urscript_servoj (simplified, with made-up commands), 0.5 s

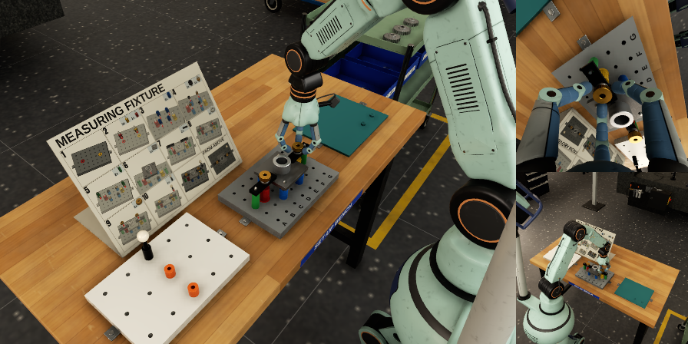R joints 12 21 111 2 40 -133, 434 -94 947, 0 0 -100, -49 87 0, 35, tips 0 -25 146, 22 12 146, -22 13 147. Torso joints 281. Base. Camera 4 610 1619, 45 -57 -69, -78 -63 1
servoj([0.2080, 0.3742, 1.9305, 0.0413, 0.7054, -2.3188])
rq_move(193)
set_thumb([0.000, -0.025, 0.146])
set_index([0.022, 0.012, 0.146])
set_middle([-0.022, 0.013, 0.147])
set_torso([0.281])
set_base([0.000, 0.000, 0.0000])

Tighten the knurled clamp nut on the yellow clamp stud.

servoj([0.2095, 0.3745, 1.9303, 0.0440, 0.7068, -2.9703])
set_index([0.021, 0.012, 0.146])
set_middle([-0.021, 0.013, 0.147])
